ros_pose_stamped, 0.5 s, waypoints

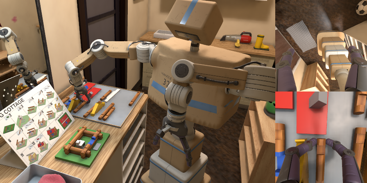R 168 -692 25, -31 -14 -94, -41 91 0, 19, tips 0 -18 147, 0 18 147. L 375 163 273, 0 0 -100, 0 -100 0, 126, tips 0 75 146, 0 -74 147. Base. Camera 908 480 841, -65 -60 -48, -69 72 3
right_pose: {position: {x: 0.1683, y: -0.6923, z: 0.0250}, orientation: {x: 0.207, y: -0.963, z: 0.039, w: 0.169}}
right_gripper: {position: 0.0188}
right_thumb: {thumb_x: 0.0000, thumb_y: -0.0177, thumb_z: 0.1468}
right_index: {index_x: 0.0000, index_y: 0.0178, index_z: 0.1471}
left_pose: {position: {x: 0.3748, y: 0.1632, z: 0.2730}, orientation: {x: -1.000, y: 0.000, z: 0.001, w: 0.001}}
left_gripper: {position: 0.1261}
left_thumb: {thumb_x: 0.0000, thumb_y: 0.0746, thumb_z: 0.1460}
left_index: {index_x: 0.0000, index_y: -0.0740, index_z: 0.1465}
base: {forward: 0.0000, left: 0.0000, turn_left: 0.000}

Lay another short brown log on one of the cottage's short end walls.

right_pose: {position: {x: 0.1682, y: -0.6916, z: 0.0362}, orientation: {x: 0.207, y: -0.963, z: 0.037, w: 0.169}}
right_gripper: {position: 0.0015}
right_thumb: {thumb_x: 0.0000, thumb_y: -0.0097, thumb_z: 0.1428}
right_index: {index_x: 0.0000, index_y: 0.0064, index_z: 0.1422}
base: {forward: 0.0001, left: 0.0001, turn_left: 0.000}
